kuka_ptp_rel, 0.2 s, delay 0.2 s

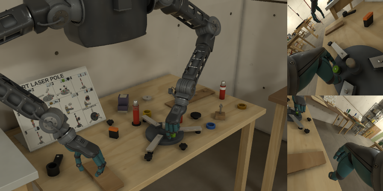R joints -20 82 -35 121 30 -14 22, 299 -308 122, 0 0 -100, 75 67 0, 48, tips 15 15 124, 21 78 126, 4 78 125, -12 79 121. L joints 18 61 -83 114 29 -24 -5, 228 161 39, 2 5 -100, -28 96 5, 29, tips 15 -16 124, 15 -78 125, 6 -43 74, -10 -41 66. Torso joints 449. Base. Camera 1099 -698 805, -71 56 -42, 63 78 -2

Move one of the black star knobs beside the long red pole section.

R: PTP_REL {A1 0.04, A2 0.08, A3 -0.01, A4 -0.02, A5 0.08, A6 0.05, A7 -0.03}
R: GRIP(47.9)
L: PTP_REL {A1 7.34, A2 0.69, A3 -4.18, A4 1.35, A5 9.66, A6 -1.23, A7 -8.18}
